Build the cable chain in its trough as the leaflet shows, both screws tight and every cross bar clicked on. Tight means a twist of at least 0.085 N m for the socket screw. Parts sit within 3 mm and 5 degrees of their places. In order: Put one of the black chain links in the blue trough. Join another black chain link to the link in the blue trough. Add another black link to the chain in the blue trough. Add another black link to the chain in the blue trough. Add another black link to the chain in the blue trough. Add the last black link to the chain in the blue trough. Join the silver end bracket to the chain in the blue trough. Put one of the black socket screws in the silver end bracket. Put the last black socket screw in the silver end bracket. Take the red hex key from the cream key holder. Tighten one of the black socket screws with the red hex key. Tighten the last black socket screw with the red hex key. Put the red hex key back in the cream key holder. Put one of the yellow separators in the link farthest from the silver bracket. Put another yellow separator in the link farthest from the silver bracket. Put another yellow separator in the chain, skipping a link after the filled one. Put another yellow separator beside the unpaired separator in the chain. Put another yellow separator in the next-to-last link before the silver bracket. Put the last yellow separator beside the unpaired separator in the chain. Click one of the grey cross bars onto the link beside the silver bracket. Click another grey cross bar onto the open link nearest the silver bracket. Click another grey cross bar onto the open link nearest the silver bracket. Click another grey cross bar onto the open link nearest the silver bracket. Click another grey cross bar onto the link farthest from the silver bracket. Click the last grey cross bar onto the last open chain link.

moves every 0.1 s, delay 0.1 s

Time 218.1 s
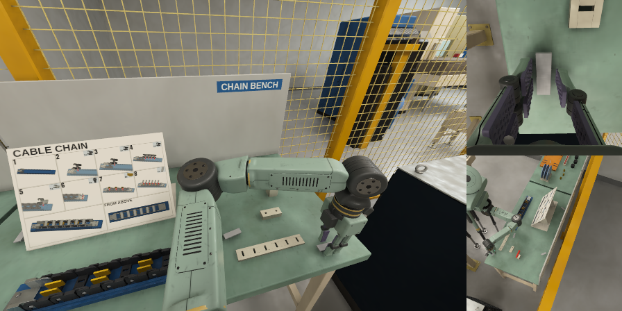C531 R569621321500600500477500597027e479571331 E480531

hold
hold
R499500500500500500481
hold
R500500500
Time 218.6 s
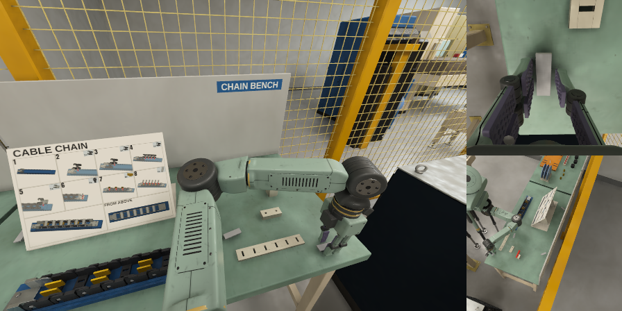C531 R568621321500600500477500597023e479572331 E480531

hold
hold
hold
R500496500
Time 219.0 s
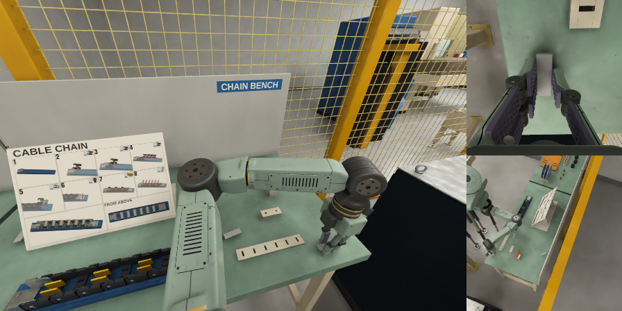C531 R568621321500600500477500597017e479572331 E480531

R500489500
R491483499500504500500
R474483497500510500500e474486492
R457485495500517500500e456484486
